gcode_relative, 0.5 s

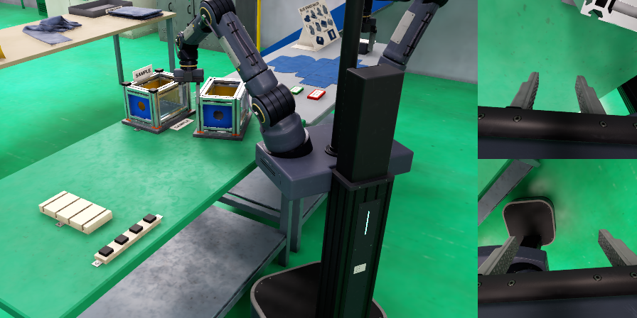R 333 -295 351, 0 0 -100, 0 -100 0, 110. L 462 358 191, -20 8 -98, -37 -93 0, 50. Base. Camera -1194 837 888, 81 -33 -49, -38 -92 0

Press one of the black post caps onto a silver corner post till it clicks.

T1 G91 G1 X0.1 Y0.4 Z0.1
T2 G91 G1 X-94.2 Y71.4 Z-21.7 A-0.7 B-2.2 C10.4 S49.6
